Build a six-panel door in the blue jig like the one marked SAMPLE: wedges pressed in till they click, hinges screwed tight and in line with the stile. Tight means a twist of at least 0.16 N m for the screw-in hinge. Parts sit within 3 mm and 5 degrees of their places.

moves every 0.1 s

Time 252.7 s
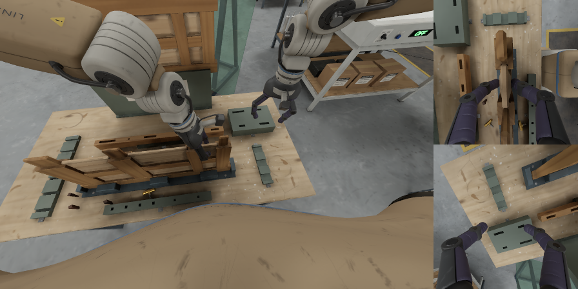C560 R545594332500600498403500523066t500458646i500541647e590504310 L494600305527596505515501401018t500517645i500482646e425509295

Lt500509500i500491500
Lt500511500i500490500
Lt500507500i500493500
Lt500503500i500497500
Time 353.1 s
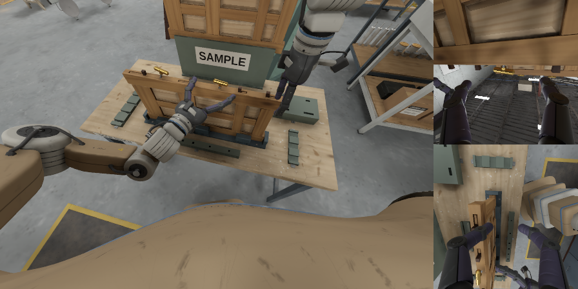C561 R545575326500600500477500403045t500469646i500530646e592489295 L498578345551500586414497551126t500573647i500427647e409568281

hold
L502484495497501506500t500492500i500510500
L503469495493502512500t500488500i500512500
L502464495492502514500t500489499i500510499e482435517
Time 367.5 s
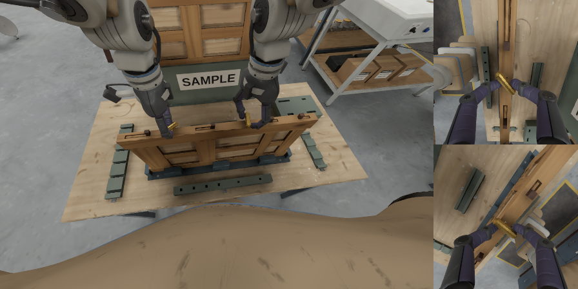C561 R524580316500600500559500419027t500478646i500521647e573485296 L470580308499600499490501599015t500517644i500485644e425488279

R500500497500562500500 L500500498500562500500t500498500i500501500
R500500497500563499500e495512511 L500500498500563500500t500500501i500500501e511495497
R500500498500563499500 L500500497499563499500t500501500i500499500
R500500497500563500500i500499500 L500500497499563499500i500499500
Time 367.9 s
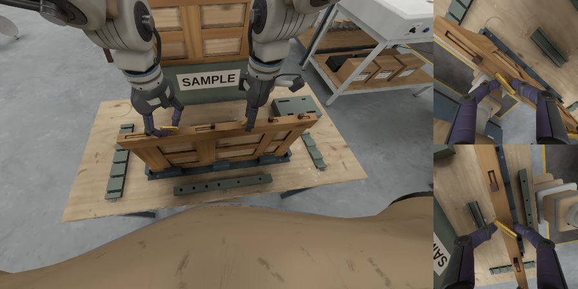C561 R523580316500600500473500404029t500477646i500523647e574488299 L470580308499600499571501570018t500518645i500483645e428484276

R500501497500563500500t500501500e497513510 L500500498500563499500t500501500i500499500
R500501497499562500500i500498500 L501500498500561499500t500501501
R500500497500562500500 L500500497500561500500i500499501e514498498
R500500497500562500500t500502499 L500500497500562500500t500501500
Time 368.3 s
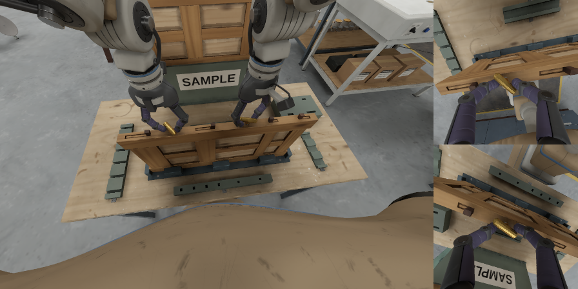C561 R524580316500600500408500460028t500477647i500522647e575492301 L469580308499600499599501489022t500519646i500481646e431481272

R500500497500557500500i500498499 L500500498500557499500e508503503
R500500497500537500500 L500500498500537499500
R499500497500516500500 L500500498500516499500
hold
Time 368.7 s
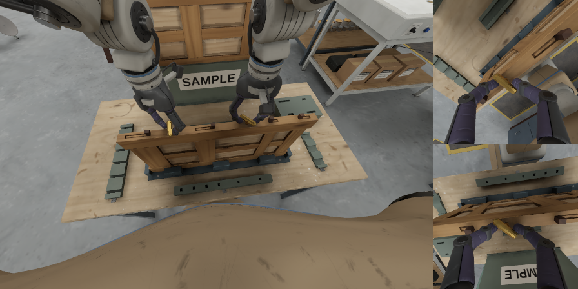C561 R523580316500600500400500503028t500478646i500522647e575494303 L469580308499600500585500447023t500520646i500480647e432479271

Rt500502499i500498499
R500499497500495500500t500499499i500501499 L500500498500495500500
R500495497500475500500e495497498 L500497498500475500500i500500499
R500491497499454500500t500498500i500502500e495492495 L500493498500453500500t500501500i500499500
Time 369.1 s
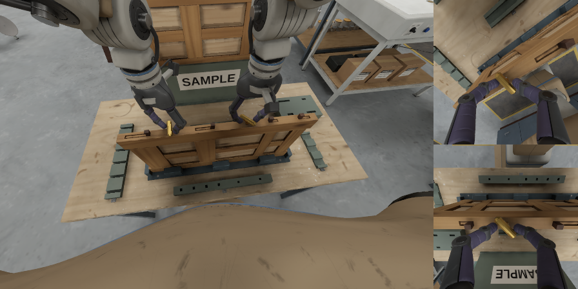C561 R524579316500600500402500480029t500477645i500522646e575493302 L469579309500600500595500468023t500520646i500481646e431479271

R500489497499441500500e494490494 L501491497500441500500t500504500i500495500
R500490497500440500500e494491494 L500491497500440500500
R499492497500439501500e493493495 L500492497500439500500
R499493497500439500500e492494495 L500494497500439500500i500499500
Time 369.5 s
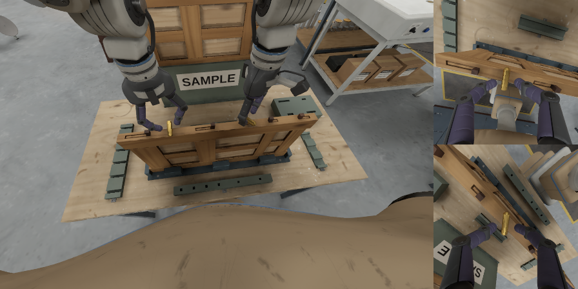C561 R524575316500600499452499412031t500476646i500523646e575487298 L469575309500600500586500552031t500524646i500476647e428481272

R500496498501439500500e491496497 L500496497500439501500t500501500
R500499497500439500500e491497498 L501499497499439501500
R500500497500438500500 L501500497500438500500
R500500497500440500500 L500501497500439500500
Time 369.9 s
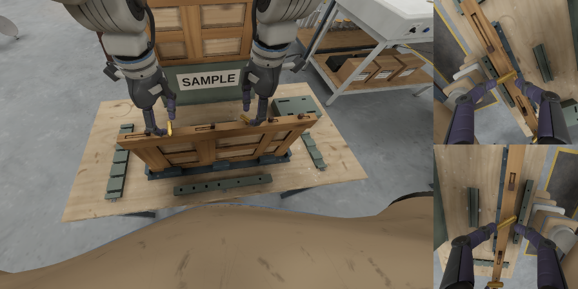C561 R524574316500600499536499407031t500476646i500523646e574484295 L470574309500600500515500599032t500524646i500476647e425484275

R500500497500438501500 L500501497500438500500
R500500497500439501500e490497497 L500501497499440500500
R500500497501439500500 L500501497500439501500
R500501497501439500500 L500501497500439501500e504512510
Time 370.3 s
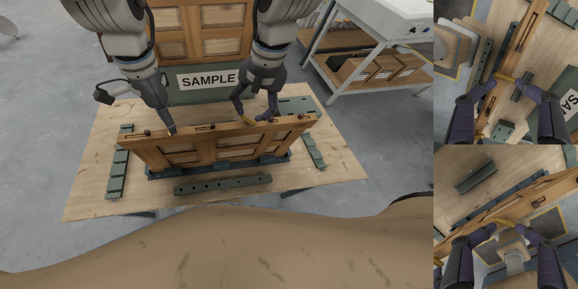C561 R524574316500600500595500468031t500476646i500523646e573480291 L469574308500600500434500575032t500525646i500476647e423489279

R500503497500440500500 L501503497500440500500e505508507
R500505498500443501500 L501505497500443500500
R500510498500461501500 L500511497500461500500
R500515498500484500500 L500515497t500497500i500503500
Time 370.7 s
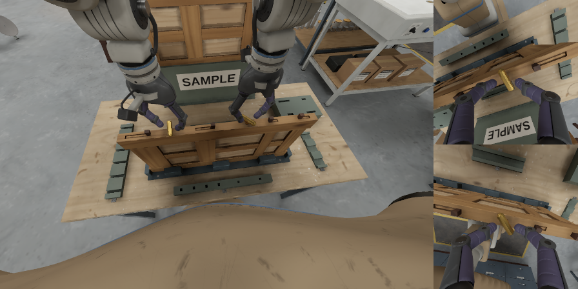C561 R524577316500600500594500533031t500476646i500523646e571479290 L470577309500600500402500519032t500524646i500476647e423492281

R499512497500518500500t500506499i500491498 L500512497500518500500t500494498i500510497
R499506497500546500500t500503500i500498500 L500506497500545500500t500498500i500503500e507500501
R500501497500560500500t500509497i500487496 L500501497500560500500t500493498i500512496e508494497
R501500497500563500500t500516494i500476490 L500500497500563500500t500502501i500498501
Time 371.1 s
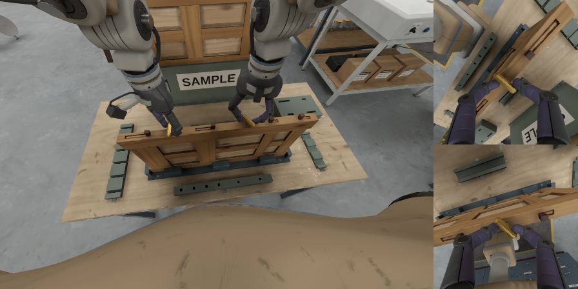C561 R524580316500600500596500472021t500481645i500518645e572482294 L469580308499600500431500573021t500520645i500482645e424491280

R500500497500562500500t500499501i500502501e497512511 L501500497500562500500t500498500i500504499
R499500497500562500500t500495502 L500500497499562500500t500496499i500507498
R499500497499562500500t500493503i500510504 L500500497499562499500t500496499i500506498
R500501497499562500500i500507502 L500500498500562499500i500504499e509495497
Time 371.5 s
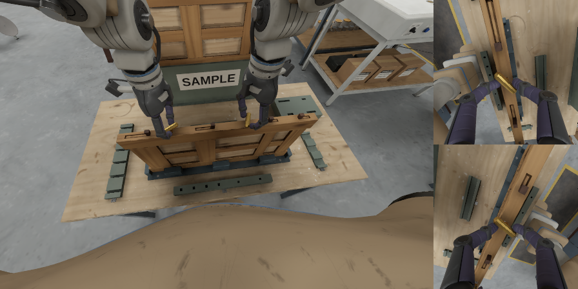C561 R523579316499600499539500408028t500478646i500522647e574485296 L470580308500600499513501599019t500519645i500483645e426487278

R500500498499563499500 L500500498500563499500t500499500i500502500
R500500497500562499500i500501500e495512510 L500500497500562500500i500501500
R500501497500562500500t500501499i500498499 L500500497500561500500t500500501i500501500
R500501497500563500500i500497499 L500500498500562499500i500501500
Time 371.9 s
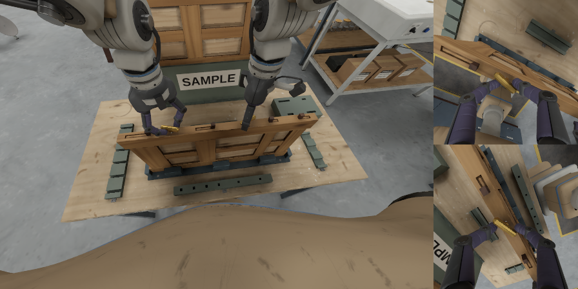C561 R523579316500600500453500412030t500477647i500524647e575489299 L470580308499600499585501553021t500520646i500483646e429483275

R501500497499562500500t500502499e496512509 L501500498500562499500i500500501
R500500497499562500500 L500500498500562499500t500501500
R500500497499562500500t500504499i500495499 L500500497500562500500e514497498
R500500497500554500500 L500500498500554500500i500500499e508502503
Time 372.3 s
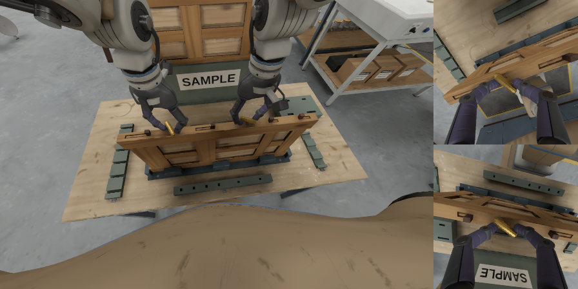C561 R524580316500600499402499479027t500478646i500522647e576492302 L469580308499600499595501469023t500521646i500482647e432480271

R500497497500514500500t500501500i500499500 L501497498500514500500t500499500i500500499
R500494497500469500500t500498500i500503500 L501494498500469499500t500499500i500499500
R499491497500444500500t500496500i500504500e492491494 L500492498500444500500t500503500i500498500
R499491497500439500500t500497500 L500491497500439500500t500504500i500495500
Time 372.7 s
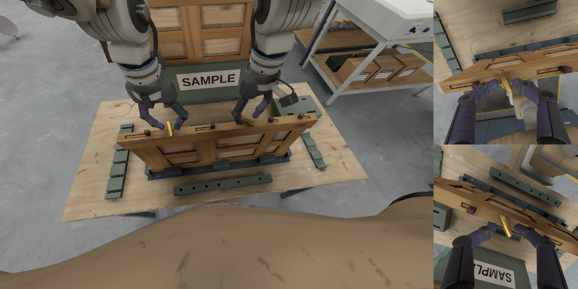C561 R524577316500600499419499441031t500476646i500523647e576490300 L470577309500600499599500510025t500522646i500480647e429481272

R499491497500440500500 L500492496500439500500
R500493497500439500500 L500494497500439501500
R500496498501438500500e491494495 L500497497500438501500
R500499497500439500500e490495496 L500499497500439500500
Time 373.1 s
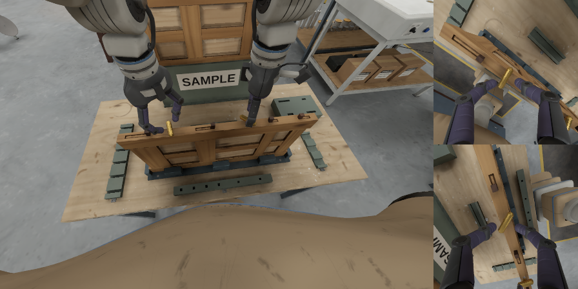C561 R524574316500600500493500400033t500475646i500524647e575485296 L470574308500600500556500583031t500524646i500476646e426483274

R500500497500438500500 L500501497500438500500
R499500497500440501500 L500501498500439501500
R500501497500438501500 L500501497499438501500e503513512
R500500497501439501500 L500501497500440500500
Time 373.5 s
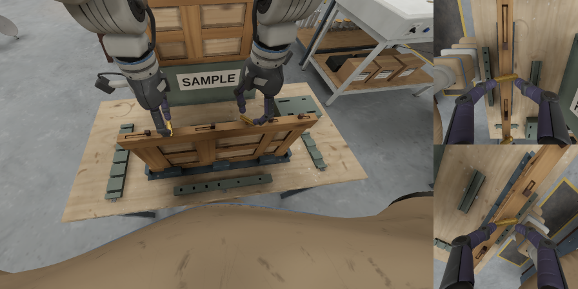C561 R524575316500600499571500430033t500475646i500524647e574482294 L469575308500600499473500596032t500524646i500476646e424487278

R500500497501440500500e488496496 L500500497500440500500
R500500497501438500500 L500501497500438500500e503513510
R500502498500439500500 L500503497500439500500e505508506
R500505498500443500500 L501506497500443500500
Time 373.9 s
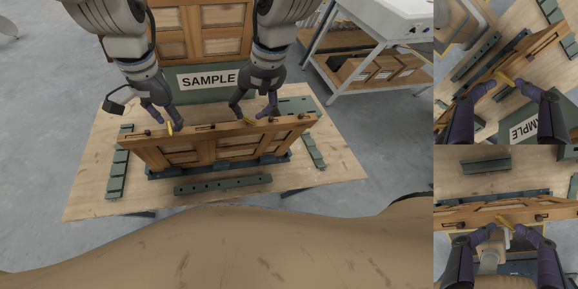C561 R524575316500600500599500510033t500475646i500524647e572479290 L469575309500600500409500542032t500524646i500476646e423490280

R500511498500461500500 L501511497500460500500
R500515497500485501500t500501500i500499500 L500515497499484500500
R500512497500518501500t500507498i500490497 L500512497499518500500t500493498i500509497
R500505497500545500500t500503500i500497500 L500505497500545500500t500497500i500503500e507499501
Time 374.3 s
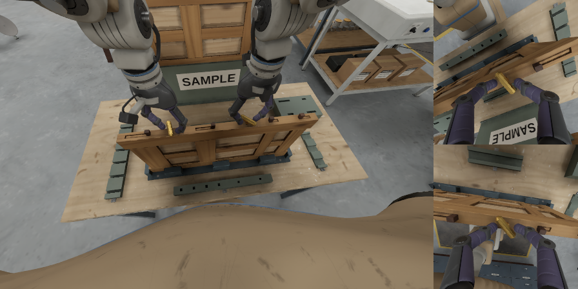C561 R524580316500600500599500515025t500479645i500520646e571480291 L470580308500600499407500536025t500521645i500479645e423493282

R500501497500560500500t500509497i500487496 L501501497500560500500t500491498i500512497e508494497
R500500497500562500500t500509497i500486495 L501500497500562499500t500485495i500521492
R500500497499563500500t500508498i500487496e497513513 L501500497500563499500t500490496i500514495
R499500498499563500500t500505499i500492498 L500500497500562500500t500494499i500506499
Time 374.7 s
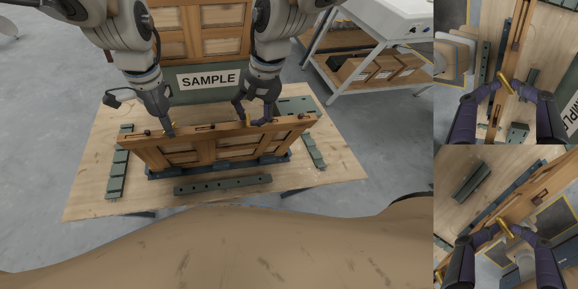C561 R524580316500600499574500433016t500483644i500515645e573484295 L470580308500600499469501595013t500516644i500486644e425489279

R499500498500562500500t500502500i500497500 L500500497500561500500t500498500i500501501
R500500497500562499500t500501500i500498500 L500500497500562499500t500499500i500499501e510495496
R500500497499562499500t500500501i500499500 L500500497500563499500t500501500i500499501
R500500497499562500500t500499500i500501500e496512510 L500500497500562500500i500499500
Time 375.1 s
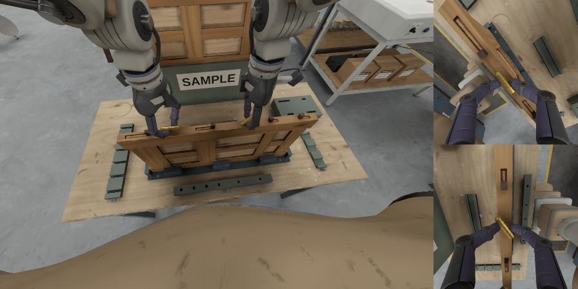C561 R524580316500600499496499400018t500482645i500516646e574487298 L470580308500600499553501585017t500518645i500484646e427485276

R500501498500563500500t500499500 L500500498500563500500i500498500
R500501497500563500500i500501500 L500500498500563499500i500498500
R500500497499562500500i500501500 L500500498500562499500t500501500
R500500497499563500500e495512509 L500500498500562499500
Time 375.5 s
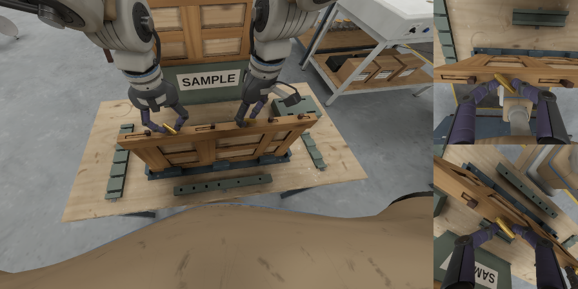C561 R524580316499600499420499440021t500481645i500518646e575491301 L470580309499600499599501511021t500519645i500481646e430482273

R500501497499562499500 L500500498500562499500
R499500497500558499500t500499500 L500500497500558499500
R499500497500538500500 L500500498501538500500e505507506
R500500497500515500500
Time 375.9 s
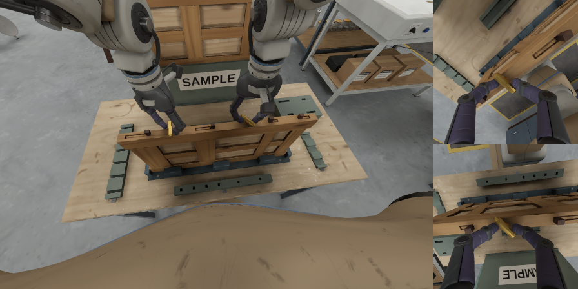C561 R523580316500600500400500502023t500480646i500519646e575493303 L469580309499600500585501448022t500519645i500481646e432479271

Ri500501500 L500500498500502500500
hold
hold
R499498497500476500500t500501500i500499500 L501498497500476499500i500500501
R499495497501452501500i500499500e494494496 L501494497500452499500i500500501
